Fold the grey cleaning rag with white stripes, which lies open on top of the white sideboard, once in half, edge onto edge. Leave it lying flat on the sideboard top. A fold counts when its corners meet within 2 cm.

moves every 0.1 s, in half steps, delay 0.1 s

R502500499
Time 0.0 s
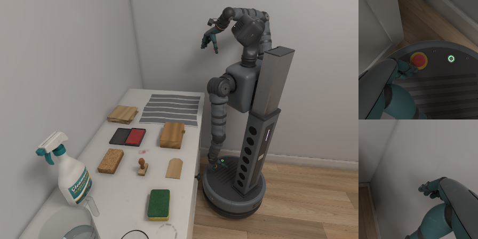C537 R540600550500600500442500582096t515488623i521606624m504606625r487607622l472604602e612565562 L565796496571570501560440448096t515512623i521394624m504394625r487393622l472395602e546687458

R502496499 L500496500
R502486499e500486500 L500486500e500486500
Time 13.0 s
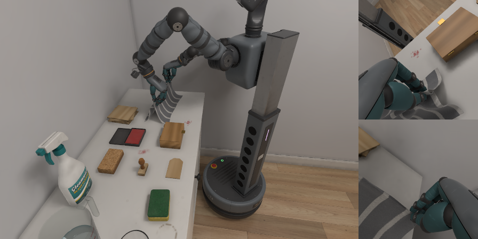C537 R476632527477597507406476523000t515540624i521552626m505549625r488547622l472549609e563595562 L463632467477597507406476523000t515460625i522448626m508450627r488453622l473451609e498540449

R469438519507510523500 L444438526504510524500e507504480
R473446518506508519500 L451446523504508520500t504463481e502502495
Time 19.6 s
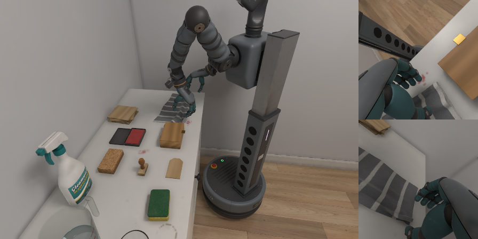C537 R515643516480598507407479531050t515514624i521579625m504579625r488580622l472582609e578625562 L496643458466593511411464530050t515486625i521420625m504421625r488420622l472418609e512537435

R452418515503500512500e459400526 L450418514502500504500e528536447
R442430517503500512500e470404521 L441430520502500504500e494542459
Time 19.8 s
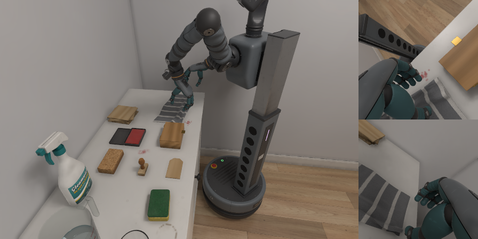C537 R511634518477597508408475531050t515514624i521579625m504579625r488580622l472582609e573616565 L492634459465593512412463529050t515486625i521420625m504421625r488420622l472418609e520538428

R445444519503500512500e480418515 L441446520e473542472
R460462514502500510500e489438509 L455464517500500504500e469540483
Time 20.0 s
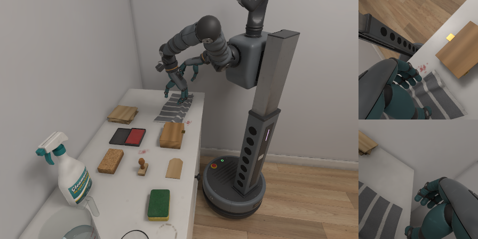C537 R504627520473596509409471530050t515514624i521579625m504579625r488580622l472582609e569605567 L485627461464592512412462529050t515486625i521420625m504421625r488420622l472418609e520543423

R476478510502500506500e493456505 L472478512e475532487
R489490505502500504500e496476502 L489488505e484518494
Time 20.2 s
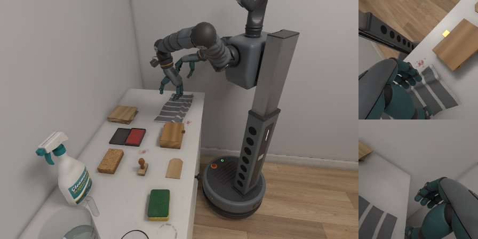C537 R500623521470595510410468530050t515514624i521579625m504579625r488580622l472582609e568598568 L480624463463592512413461529050t515486625i521420625m504421625r488420622l472418609e517547422

hold
hold
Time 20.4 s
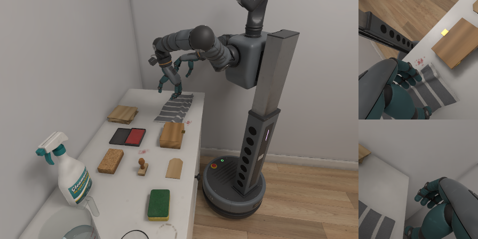C537 R499623522469594510410467530050t515514624i521579625m504579625r488580622l472582609e568595569 L479623463463592512413461529050t515486625i521420625m504421625r488420622l472418609e516549421

hold
L498482501
L494462502
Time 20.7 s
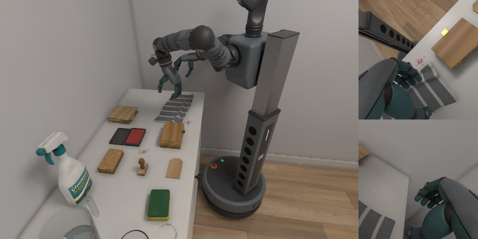C537 R499623522469594510410467530050t515514624i521579625m504579625r488580622l472582609e568595569 L479623463462592512413461529050t515486625i521420625m504421625r488420622l472418609e516549421

L491446504
L489442505
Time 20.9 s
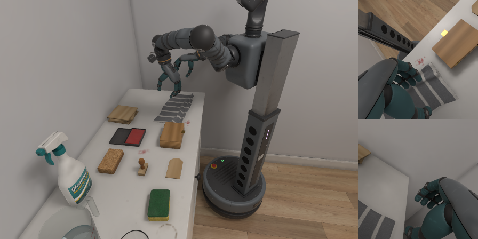C537 R499623522469594510410467530050t515514624i521579625m504579625r488580622l472582609e568595569 L478619463463592512413461529050t515486625i521420625m504421625r488420622l472418609e516549421

L491450504
L494464502
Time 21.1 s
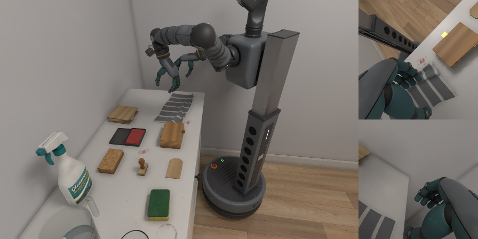C537 R499623522469594510410467530050t515514624i521579625m504579625r488580622l472582609e568595569 L477612464462592512413460529050t515486625i521420625m504421625r488420622l472418609e516548422

L498482501
hold
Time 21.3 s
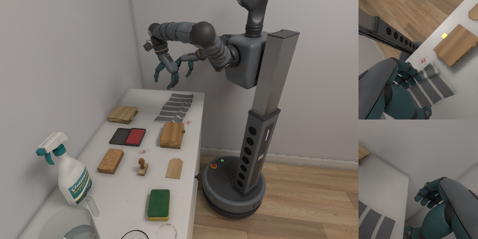C537 R499623522469594510410467530050t515514624i521579625m504579625r488580622l472582609e568595569 L476608464463592512413461529050t515486625i521420625m504421625r488420622l472418609e516547422

hold
hold
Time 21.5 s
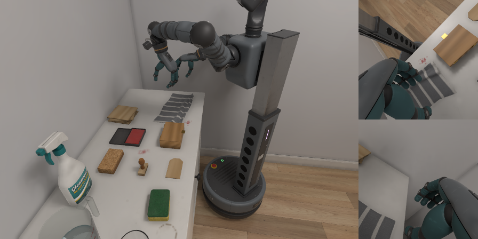C537 R499623522469594510410467530050t515514624i521579625m504579625r488580622l472582609e568595569 L476608464463592512413461529050t515486625i521420625m504421625r488420622l472418609e516547422

hold
hold
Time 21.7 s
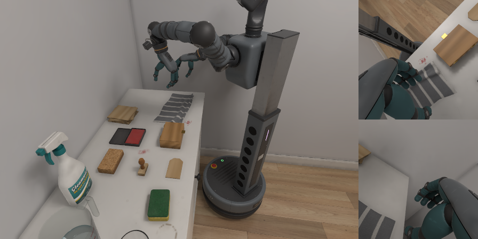C537 R499623522469594510410467530050t515514624i521579625m504579625r488580622l472582609e568595569 L476608464462592512413461529050t515486625i521420625m504421625r488420622l472418609e516547422

hold
hold
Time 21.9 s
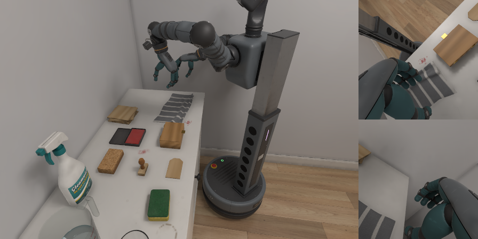C537 R499623522469594510410467530050t515514624i521579625m504579625r488580622l472582609e568595569 L476608464462592512413461529050t515486625i521420625m504421625r488420622l472418609e516547422

hold
hold
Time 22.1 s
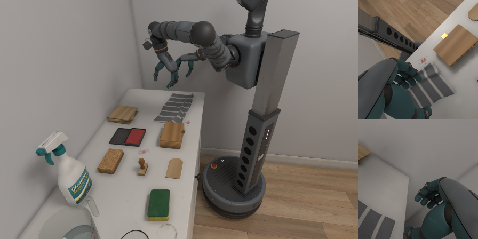C537 R499623522469594510410467530050t515514624i521579625m504579625r488580622l472582609e568595569 L476608464462592512413461529050t515486625i521420625m504421625r488420622l472418609e516547422

done
